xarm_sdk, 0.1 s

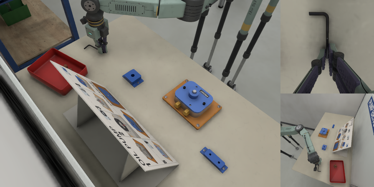R 849 -128 17, 0 0 -100, -96 -27 0, 6. Base. Camera 1191 578 766, -36 -45 -82, -78 63 -1
arm.set_servo_cartesian([848.7, -127.9, 16.9, -179.8, 0.0, -74.6])
arm.set_gripper_position(40)
base.move(0.0, 0.0, 0.0)

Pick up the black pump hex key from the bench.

arm.set_servo_cartesian([849.7, -127.8, 18.9, -179.6, 0.0, -74.7])
arm.set_gripper_position(50)
